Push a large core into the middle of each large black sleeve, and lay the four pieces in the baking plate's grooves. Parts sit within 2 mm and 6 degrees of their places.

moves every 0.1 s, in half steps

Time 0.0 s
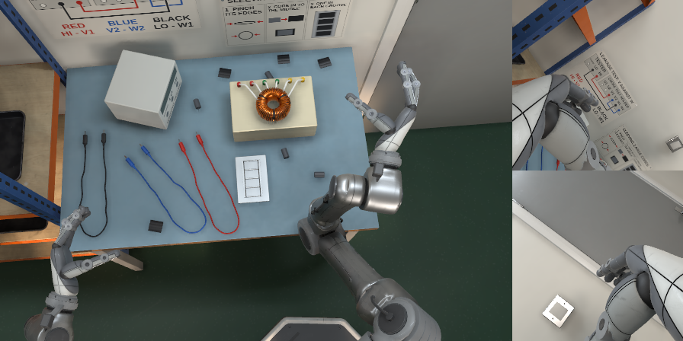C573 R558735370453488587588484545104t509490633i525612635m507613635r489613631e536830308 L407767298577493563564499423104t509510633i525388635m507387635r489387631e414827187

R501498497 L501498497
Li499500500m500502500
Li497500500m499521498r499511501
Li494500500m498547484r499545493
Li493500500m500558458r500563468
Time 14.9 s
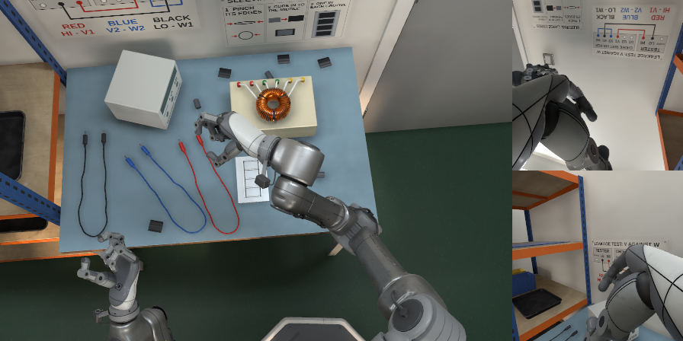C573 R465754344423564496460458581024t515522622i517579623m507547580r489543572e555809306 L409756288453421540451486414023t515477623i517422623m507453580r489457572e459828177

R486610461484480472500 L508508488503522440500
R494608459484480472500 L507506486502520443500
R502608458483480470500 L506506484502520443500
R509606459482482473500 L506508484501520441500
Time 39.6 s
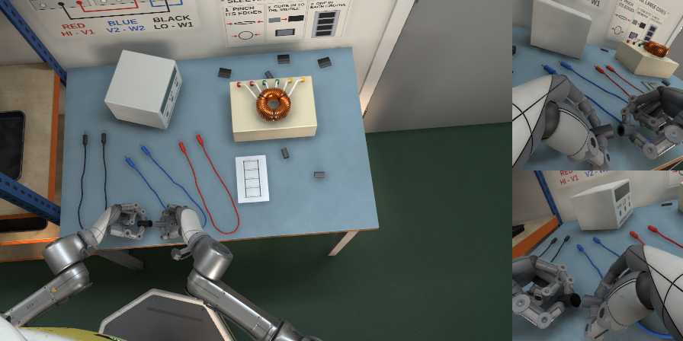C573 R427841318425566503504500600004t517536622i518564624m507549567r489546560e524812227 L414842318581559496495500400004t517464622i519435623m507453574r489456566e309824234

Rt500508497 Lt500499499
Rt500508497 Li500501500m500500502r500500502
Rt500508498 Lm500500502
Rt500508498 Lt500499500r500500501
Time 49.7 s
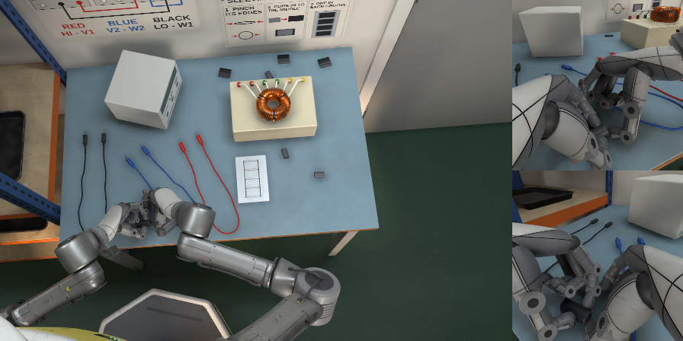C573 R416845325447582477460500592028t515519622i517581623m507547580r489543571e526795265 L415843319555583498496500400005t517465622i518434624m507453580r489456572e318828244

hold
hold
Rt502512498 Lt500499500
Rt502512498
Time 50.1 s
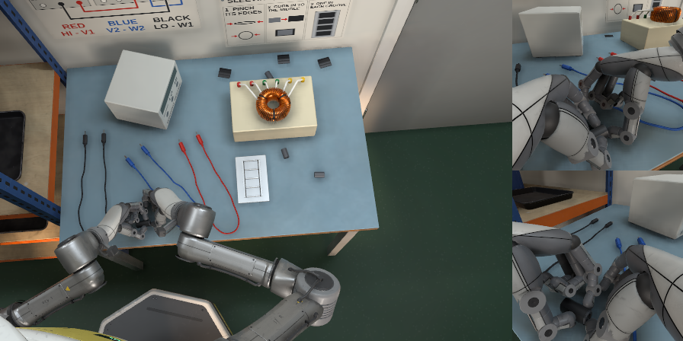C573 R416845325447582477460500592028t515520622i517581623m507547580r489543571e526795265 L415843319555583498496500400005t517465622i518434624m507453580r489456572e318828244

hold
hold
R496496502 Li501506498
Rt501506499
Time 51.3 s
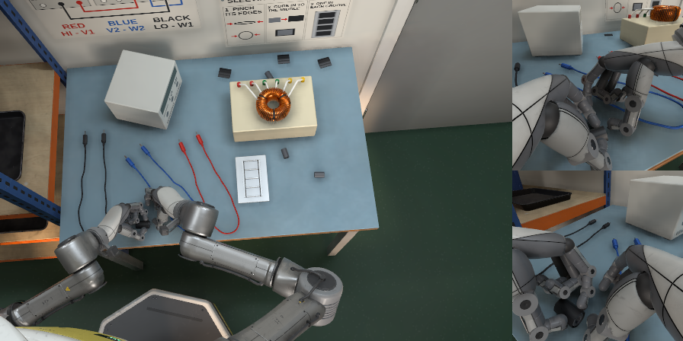C573 R418844326447582478461500592022t516526622i517581623m507547580r489543571e528794265 L415843318555583498496500400008t517468622i518434623m507453581r489456572e318828243

R522472500t499496500 L498492496t498513499i498485499
R520470500t499496500 L492480497t498510500i498488500
R517476499 L486470497i499494501
R511486500 L482460499
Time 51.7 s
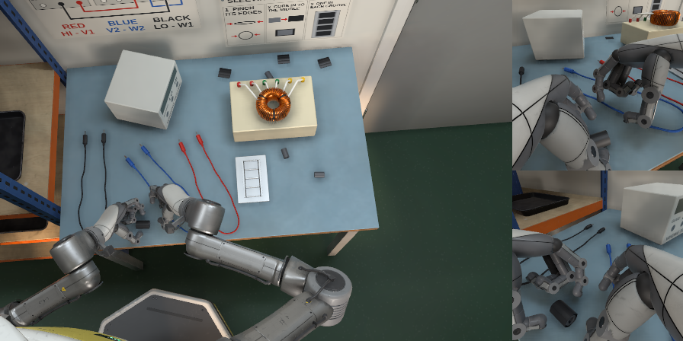C573 R422839326447582478461500592026t515521622i517581623m507547580r489543571e532789265 L413839318555583498496500400028t515480622i517419623m507453581r489456572e317828244

L481460497
L488474497
L495490498
hold
R499498498
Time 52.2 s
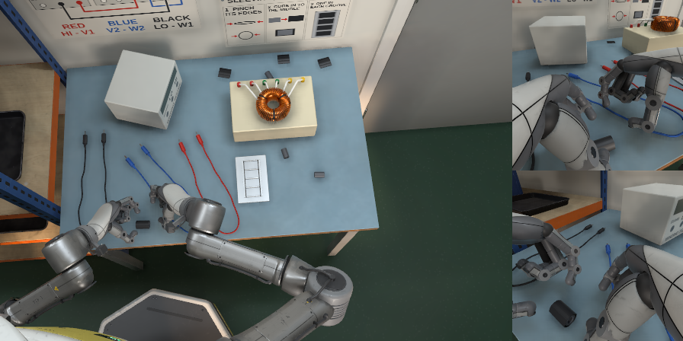C573 R422838326447582478461500592027t515521622i517581623m507547580r489543571e532788265 L411835318555583498496500400028t515480622i517419623m507453581r489456572e316827245

hold
B501495499
B502487497
B504478494
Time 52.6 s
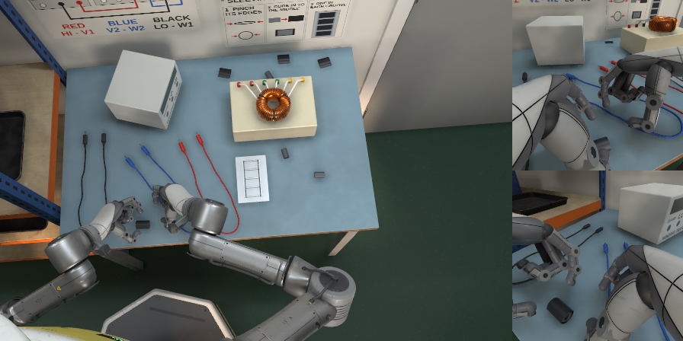C573 R424838326447582478461500592027t515521622i517581623m507547580r489543571e535788264 L413835318556583497496500400028t515480622i517419623m507453581r489456572e318827246

B505469492
B507460490
B508453488
B509447486
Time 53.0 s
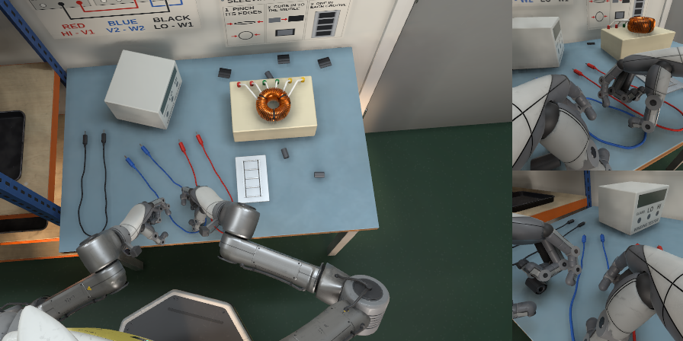C573 R447838324446582479464500593027t515521622i517581623m507547580r489543571e552788260 L435835316555583496492500400028t515480622i517419623m507453581r489456572e335827247

B510441484
B511436483
B511432482
B511429482
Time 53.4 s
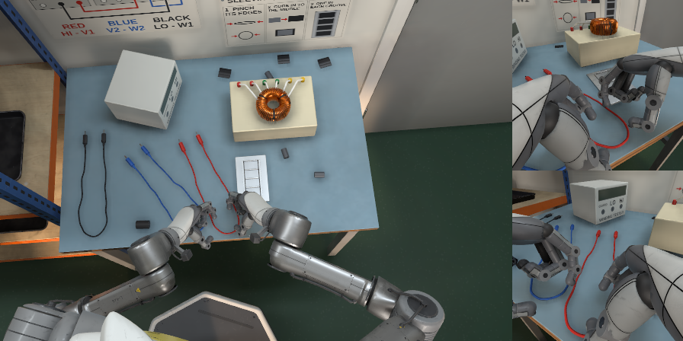C573 R475838321445582482468500595027t515521622i517581623m507547580r489543571e580788251 L463835313555583493488500401028t515480622i517419623m507453581r489456572e363827249

B512428481
B512427481
B511429481
B511430482
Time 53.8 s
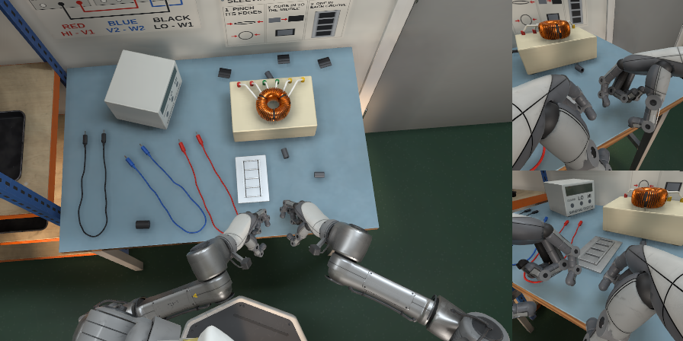C573 R516838314444582485474500597027t515521622i517581623m507547580r489543571e612788239 L504835307554583490482500402028t515480622i517419623m507453581r489456572e395827249

B511434483
B510439484
B509444485
B509450487
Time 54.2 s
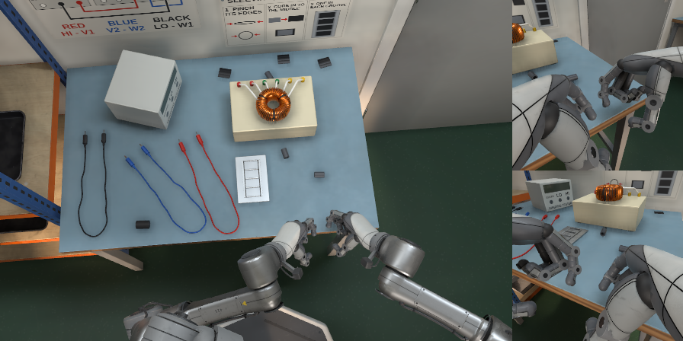C573 R543838307444582488478500598027t515521622i517581623m507547580r489543571e640788227 L530835301554583488478500402028t515480622i517419623m507453581r489456572e423827247

B508457489
B506465491
B504474493
B503483495
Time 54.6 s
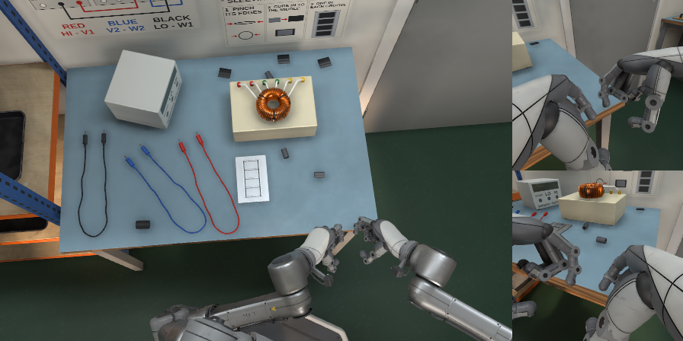C573 R562838302443582489481500598027t515521622i517581623m507547580r489543571e655788220 L549835296553583486475500403028t515480622i517419623m507453581r489456572e439827246

B502492498
hold
hold
hold
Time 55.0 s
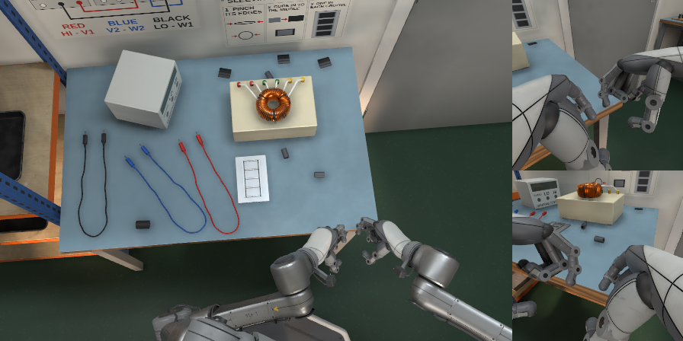C573 R563838302443582489481500598027t515521622i517581623m507547580r489543571e657788219 L550835297554583486475500403028t515480622i517419623m507453581r489456572e442827246

hold
L473494518497508503500
L440490538493516505500
L409484558490522507500t500499500
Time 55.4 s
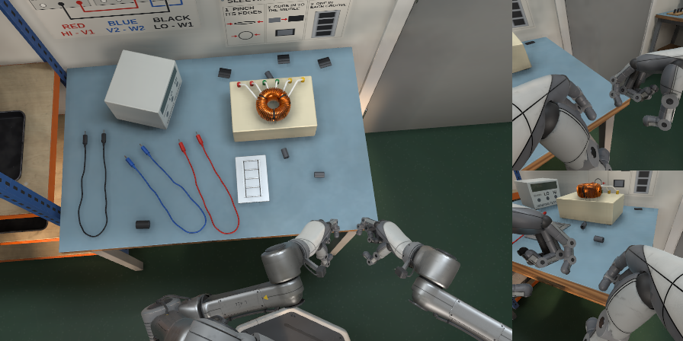C573 R563838302443582489481500598027t515521622i517581623m507547580r489543571e657788219 L542834301550584480468496405028t515480622i517419623m507453581r489456572e435824252

L395482566488526507500
L392478567488530507500e370378605
L390480564488530507500
L387482561490530507500
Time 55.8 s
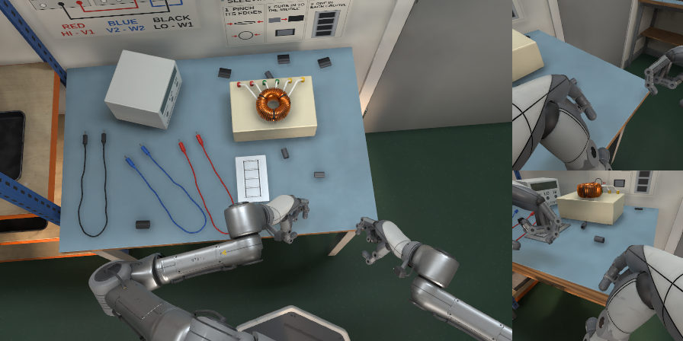C573 R563838302443582489481500598027t515521622i517581623m507547580r489543571e657788219 L519830314540584463450486415027t515480622i517419623m507453581r489456572e410801271

L384486555490530507500
L382488550491530504500e426350540
L380492544492530501500e444362528
L377494539494532500500e459384515
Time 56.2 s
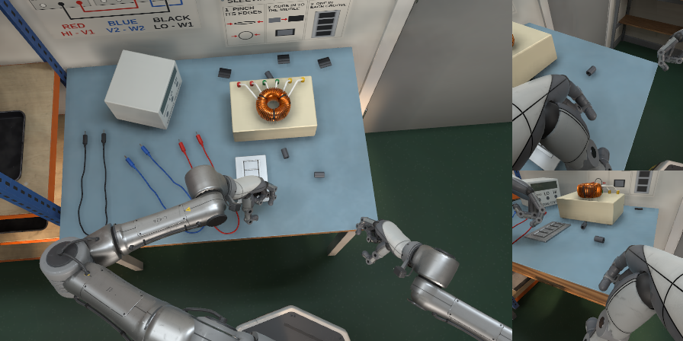C573 R563838302443582489481500598027t515521622i517581623m507547580r489543571e657788219 L494829324528582450433480429027t515480622i517419623m507453581r489456572e393770279

L376496535496532500500e474418506
L375498527497532497500
L373502519496532495500
L375506512498534494500
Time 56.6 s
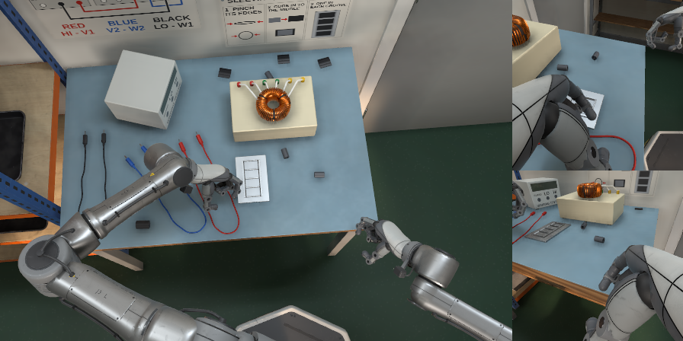C573 R563838302443582489481500598027t515521622i517581623m507547580r489543571e657788219 L468828330519580444418481446027t515480622i517419623m507453581r489456572e388757279

L374510505500534494500
L373514497501534493500
L372516491503536492500
L373518482505536491500
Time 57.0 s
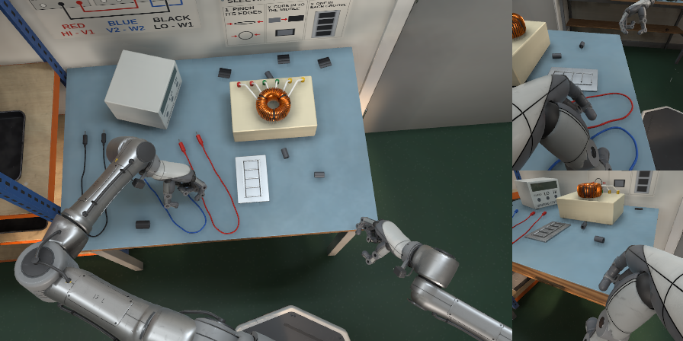C573 R563838302443582489481500598027t515521622i517581623m507547580r489543571e657788219 L442831330511581443406489467027t515480622i517419623m507453581r489456572e387757276

L375520477507534491500
L382522474507532491500
L392522472507530491500
L413518474506524493500
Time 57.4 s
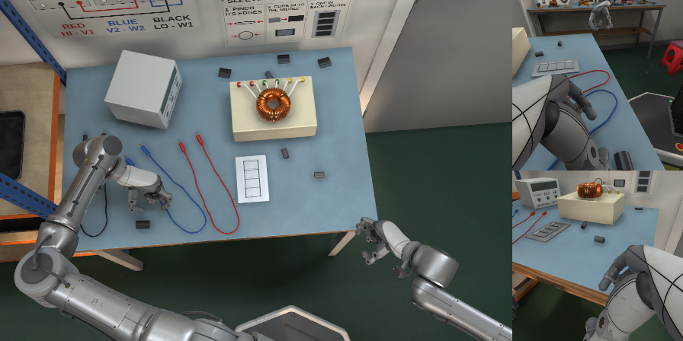C573 R563838302443582489481500598027t515521622i517581623m507547580r489543571e657788219 L421835326506584446401497484027t515480622i517419623m507453581r489456572e386760273

L434514478505518496500
L463510485
L485504491500506500500
hold
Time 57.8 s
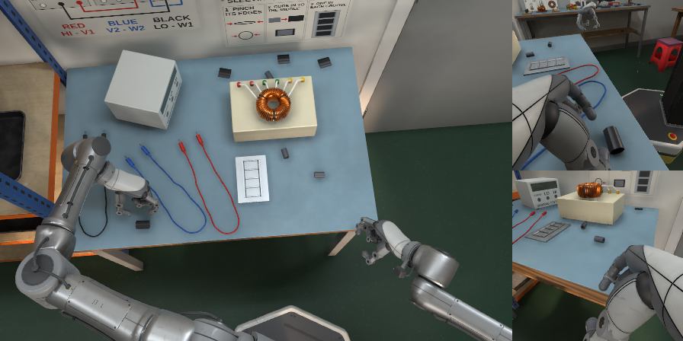C573 R563838302443582489481500598027t515521622i517581623m507547580r489543571e657788219 L412837324504585448400501493027t515480622i517419623m507453581r489456572e386761272

hold
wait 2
L503500497
hold
L503498497
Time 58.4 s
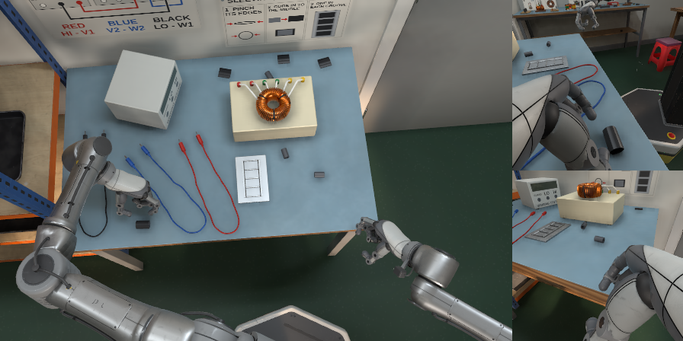C573 R563838302443582489481500598027t515521622i517581623m507547580r489543571e657788219 L412837324504585447400500493027t515480622i517419623m507453581r489456572e387761273

hold
hold
hold
L501482497
L501466497e494472500
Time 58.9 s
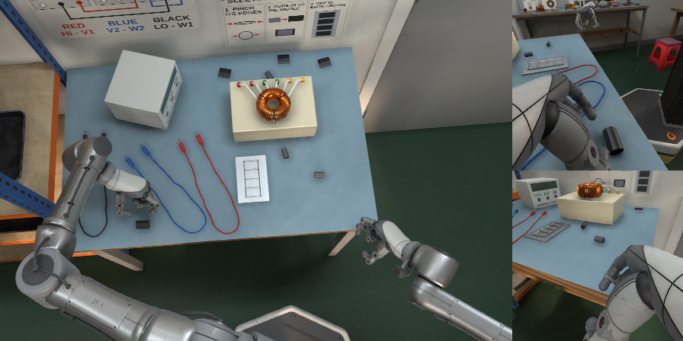C573 R563838302443582489481500598027t515521622i517581623m507547580r489543571e657788219 L412836323504585447400500493027t515480622i517419623m507453581r489456572e386760272

L501458497
L501464497
L501478497
hold
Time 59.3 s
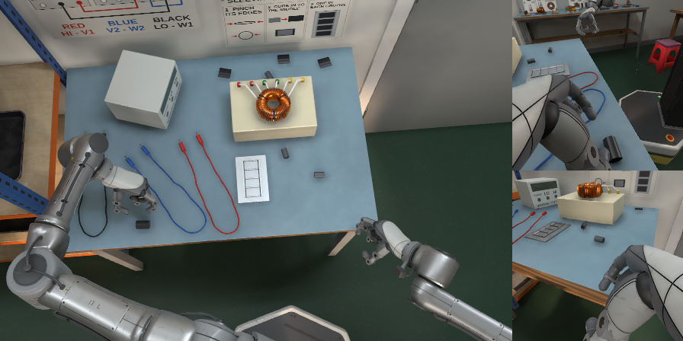C573 R563838302443582489481500598027t515521622i517581623m507547580r489543571e657788219 L412829323503585448400500493027t515480622i517419623m507453581r489456572e385755272

hold
hold
B500499501
B503492508
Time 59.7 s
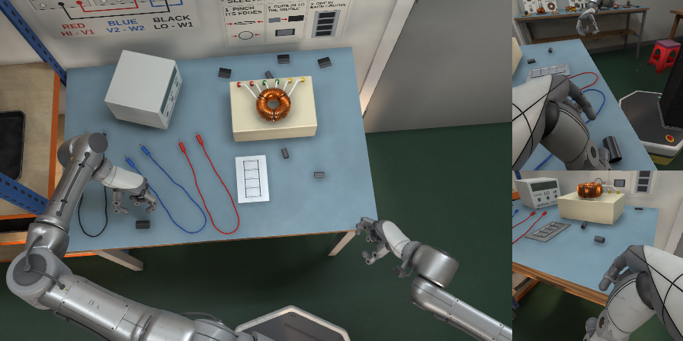C573 R563838302443582489481500598027t515521622i517581623m507547580r489543571e657788219 L412829323504585447400500493027t515480622i517419623m507453581r489456572e385755272

B507479521
B513464536
B517453547
B520447552
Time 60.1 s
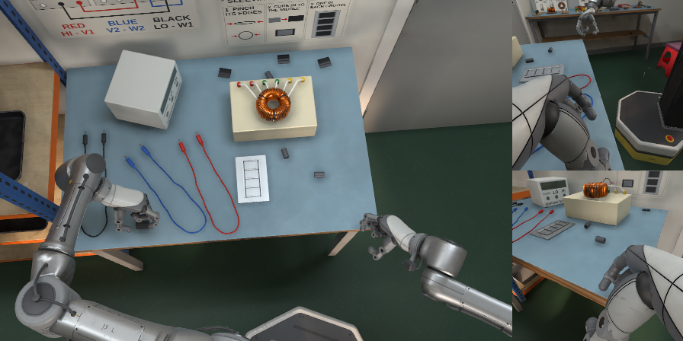C573 R568838305445582483470500595027t515521622i517581623m507547580r489543571e669788230 L416829309509585448402500482027t515480622i517419623m507453581r489456572e392754258

B520446553
B518451548
B513462539
B508476525
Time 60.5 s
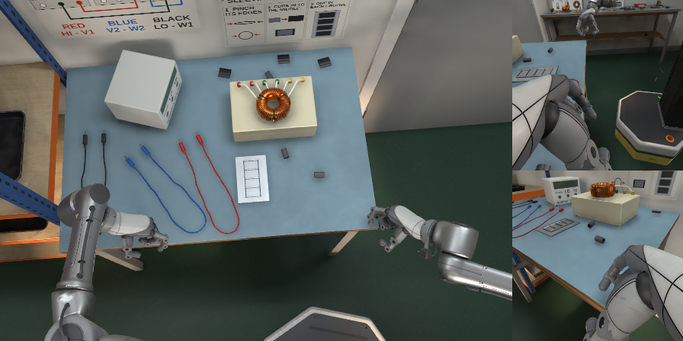C573 R573839310447582476458500591027t515521622i517581623m507547580r489543571e684788249 L422829294516585450405500470027t515480622i517419623m507453581r489456572e406755239

hold
hold
hold
hold
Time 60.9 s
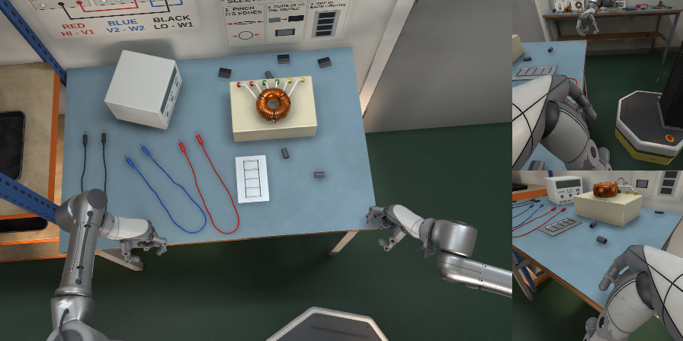C573 R572838310448582476457500590027t515521622i517581623m507547580r489543571e685788252 L421830293517585450405500469027t515480622i517419623m507453581r489456572e408755237

hold
hold
hold
hold
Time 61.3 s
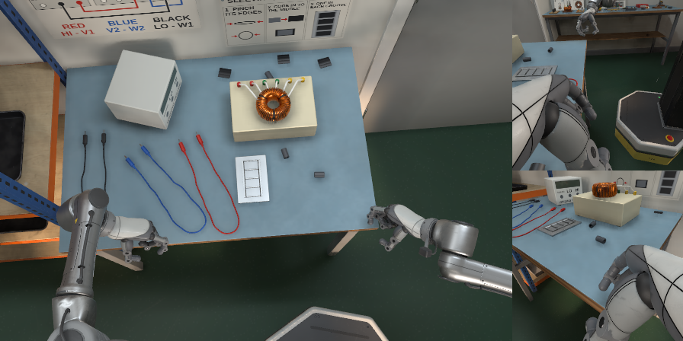C573 R573838310448582476457500590027t515521622i517581623m507547580r489543571e685788252 L422829293516585450405500469027t515480622i517419623m507453581r489456572e408755237

hold
hold
L502462495503496501500
L501424493505492502500
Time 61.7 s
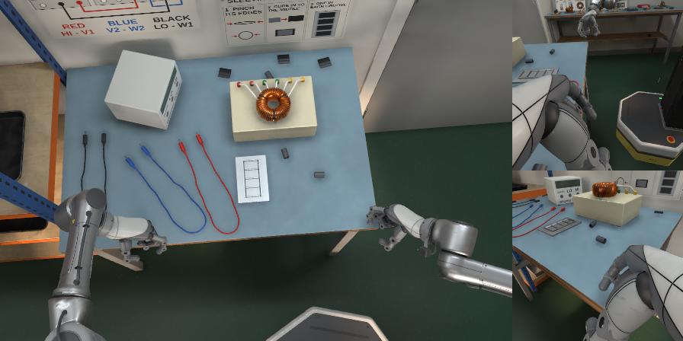C573 R573839310448582476457500590027t515521622i517581623m507547580r489543571e685788252 L422827293517585450405500468027t515480622i517419623m507453581r489456572e407753236

L499392492508484503500
L499380492510474502500
L497390497509458501500
Re497500503 L494410502507444497500e499492411
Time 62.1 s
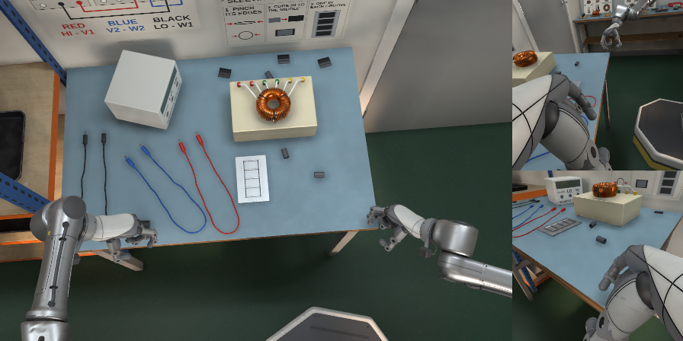C573 R573838310448582476457500590027t515521622i517581623m507547580r489543571e685788252 L421803293525589462415501447027t515480622i517419623m507453581r489456572e405734224

L491434504505438496500e504544401
L489452505504436494500e509566409
L490466507504436494500e515564418
L492474506504436494500e521566422
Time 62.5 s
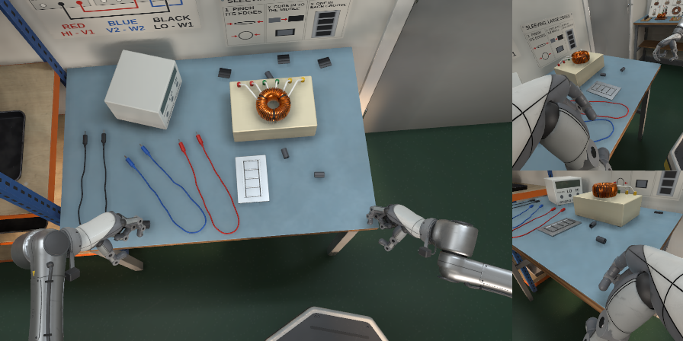C573 R573838310448582476457500590027t515521622i517581623m507547580r489543571e685788252 L420793296541589480447505415027t515480622i517419623m507453581r489456572e407744205

L493482505504436494500e526566424
L493486505504434494500e531564428
L493490505504436494500e534564436
L494492507506436493500e539570442
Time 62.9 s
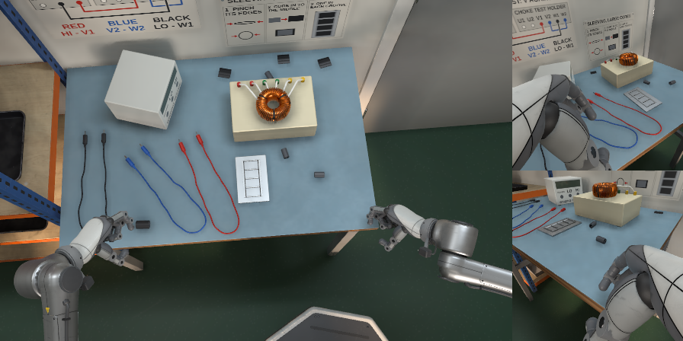C573 R573838310448582476457500590027t515521622i517581623m507547580r489543571e685788252 L418791298549587503491508401027t515480622i517419623m507453581r489456572e413757190

L494496507504436494500e539564449
L495498509505436496500e536546452
L497502508505436496500e541560463
L499504507504436494500e544574475
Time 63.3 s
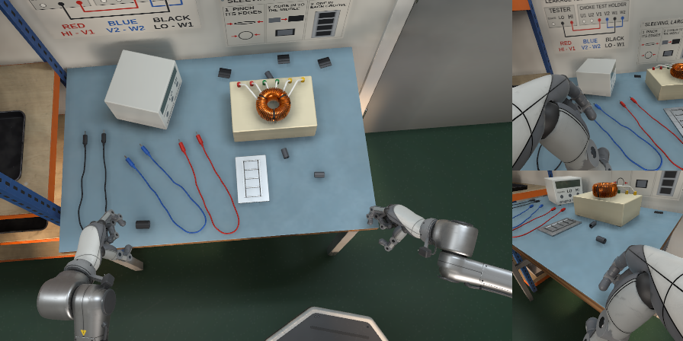C573 R573838310448582476457500590027t515521622i517581623m507547580r489543571e685788252 L417791301546585527536510407027t515480622i517419623m507453581r489456572e420768181

L498506510504436494500
L498510510504436494500
L500514511505436496500e549596523
L501518513502436495500e551606544
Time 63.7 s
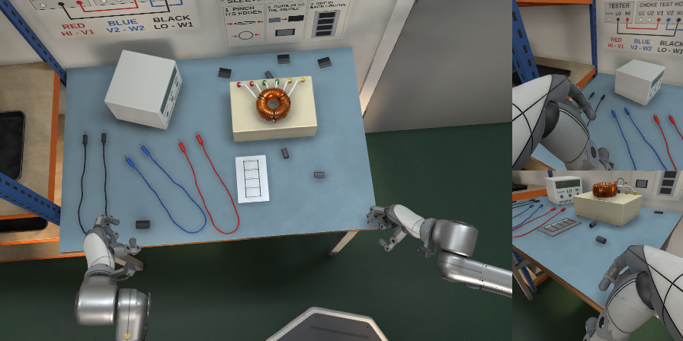C573 R573838310448582476457500590027t515521622i517581623m507547580r489543571e685788252 L415793304532582547573509433027t515480622i517419623m507453581r489456572e429785180

L501526513502436495500e553604558
L499536513500436496500e552596567
L500552515498436494500e556590576
L501566517498436494500e562586580
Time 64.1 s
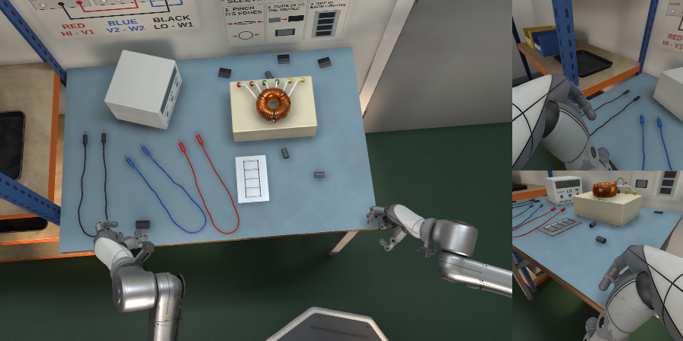C573 R573838310448582476457500591027t515521622i517581623m507547580r489543571e685788252 L414802308512581557596505472027t515480622i517419623m507453581r489456572e440805193

L501592517496446495500e570578568
L501614517494456496500e572564552
L501620513492472497500
L502612510492484497500
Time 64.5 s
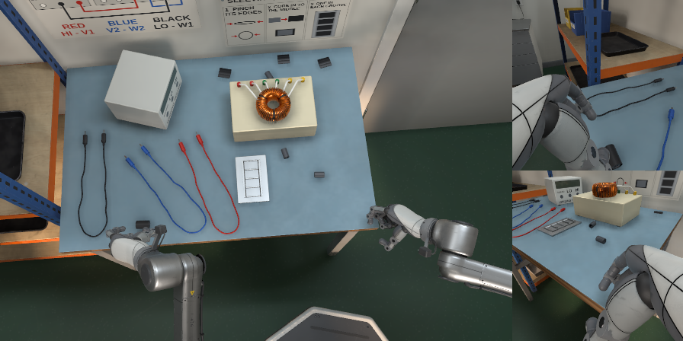C573 R573838310448582476457500590027t515521622i517581623m507547580r489543571e685788252 L413825311500583555600502499027t515480622i517419623m507453581r489456572e455818203

L502590506494492496500
L502566504e521512504
L501536502497498499500
hold
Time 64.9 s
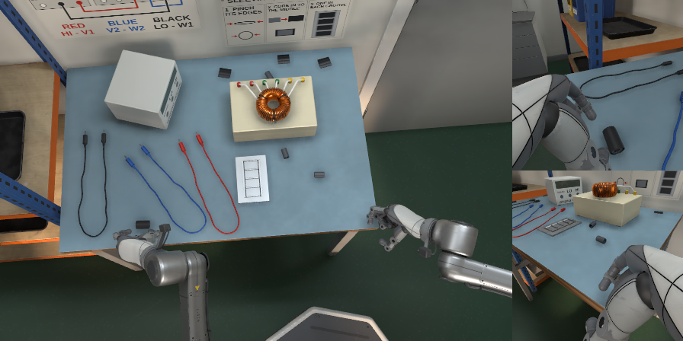C573 R573838310448582476457500590027t515521622i517581623m507547580r489543571e685788252 L413837312499585553600500501027t515480622i517419623m507453581r489456572e460821204

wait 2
L501498497
L500498500t500502500i500498500
L499502509t500503501i500497501
L497508519
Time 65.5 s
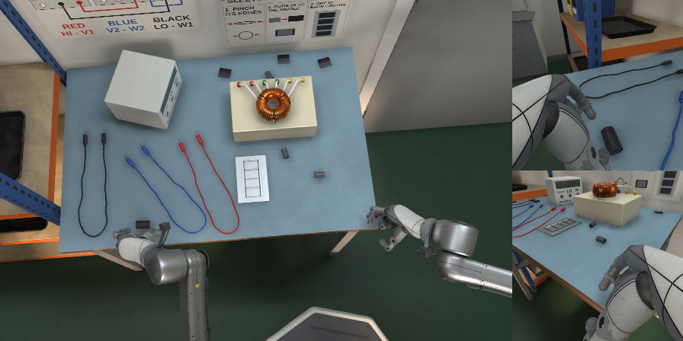C573 R573838310448582476457500590027t515521622i517581623m507547580r489543571e685788252 L413837313499585553600500502030t515481622i516417624m507453581r489456572e460821205

L495514524
L495518524
L498520516
L500520506
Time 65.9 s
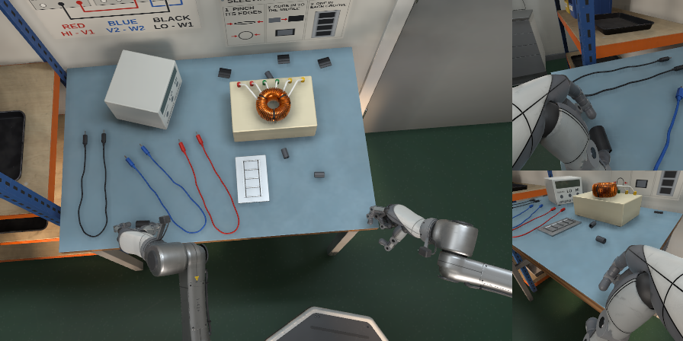C573 R573838310448582476457500590027t515521622i517581623m507547580r489543571e685788252 L411842318500585553600500502031t514482623i517416624m507453581r489456572e460822209

L501518502
L502512499
L501506497
hold
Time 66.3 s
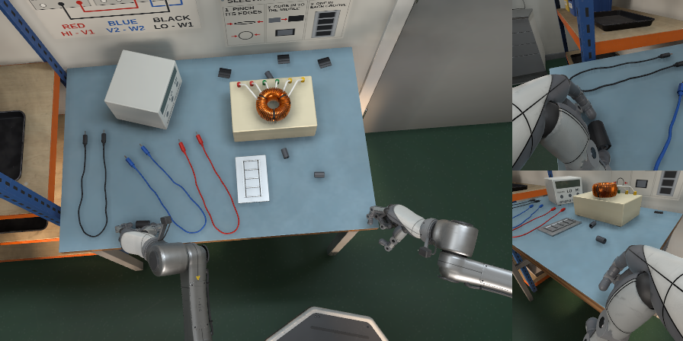C573 R573838310448582476457500590027t515521622i517581623m507547580r489543571e685788252 L412844318499585553600500502031t514482623i517416624m507453581r489456572e462823209

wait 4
L500496500
hold
hold
hold
Lt501496499i500504499
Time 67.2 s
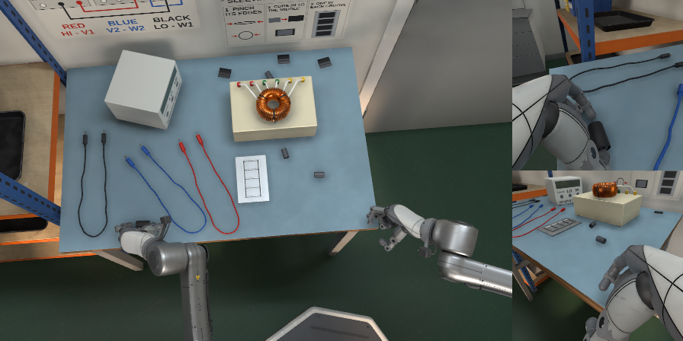C573 R573838310448582476457500590027t515521622i517581623m507547580r489543571e685788252 L411844318499585553600500502031t514482623i517416624m507453581r489456572e462823209

L502500499t501493499i500507499
Lt502490499i501510499
Lt500499500i500501500m500500499r500500499
Lt500496500i500504499m500500497r500500497
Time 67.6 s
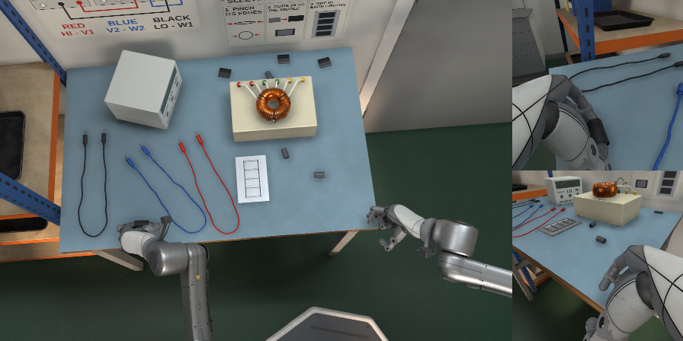C573 R573838310448582476457500590027t515521622i517581623m507547580r489543571e685788252 L412844319499585553600500502021t515475622i517424624m507453580r489456571e462823209

Lt500501500i500502500m499500500r500501500
Lt501496500i501504500m500500501r500500501
Li500502500m500500501r500500501
Lt501494499i501505498m500500498r500499498
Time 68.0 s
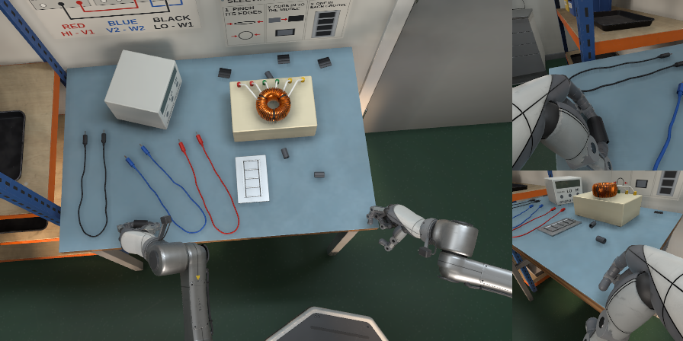C573 R573838310448582476457500590027t515521622i517581623m507547580r489543571e685788252 L412844319499585553600500502016t516472622i518427623m507453580r489456571e462823209

Lt500492498i501508497m500500496r500500497
Lt500494498i501506498r500500497
Lt500500501i500500501m500500497r500500497
Lm500500497r500500497
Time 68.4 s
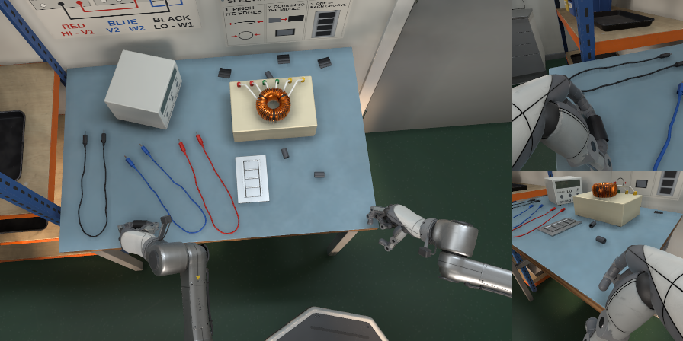C573 R573838310448582476457500590027t515521622i517581623m507547580r489543571e685788252 L412844319499585553600500502011t517469621i518430622m507453576r489456568e462823209

Lt500501501i500499501m500500499r500499499
Lt500499500m500500501r500500501
Li500501500m500500503r500500502
Lm500500503r500501502
Lr500500502
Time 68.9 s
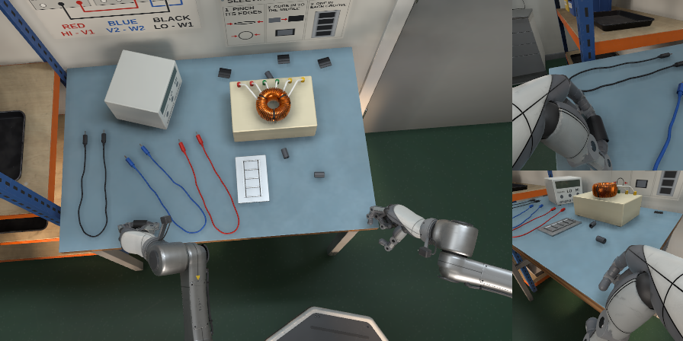C573 R573838310448582476457500590027t515521622i517581623m507547580r489543571e685788252 L412844319499585553600500502013t516470622i518429623m507453577r489456568e462823209

L504494498
L512472503m500500501e494498507
L529450512r500500501e493498520
L557450526500498500500m500500501e507508538
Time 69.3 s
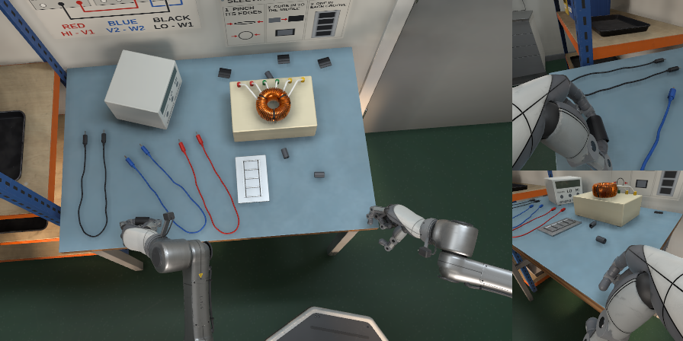C573 R573838310448582476457500590027t515521622i517581623m507547580r489543571e685788252 L415838320499585553600500502013t516470622i518429623m507453578r489456570e461823211

L584464539e527518554
L598474548500498500500e539522562
L602478550e545520566
L603484548500498500500e550518568
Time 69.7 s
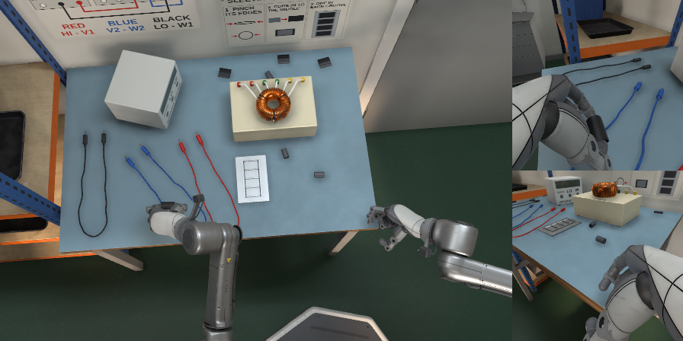C573 R573838310448582476457500590027t515521622i517581623m507547580r489543571e685788252 L435833330498585553600500503012t516470622i518429623m507453578r489456570e468827222

L603486548e552516567
L603492550500498500500e554512566
L603496550e556510565
L603500550m500500501e558506560
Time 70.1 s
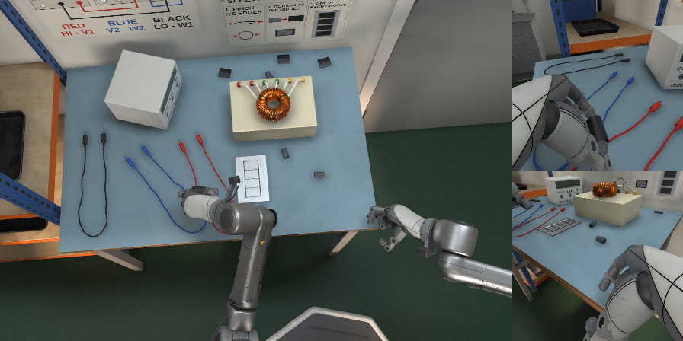C573 R573838310448582476457500590027t515521622i517581623m507547580r489543571e685788252 L454832339497585553600501505013t516470622i518429623m507453578r489456570e479829235

L603504548499500498500e540500559
L600508547499498498500e527494558
L597512546e534494555
L590516544e549496549
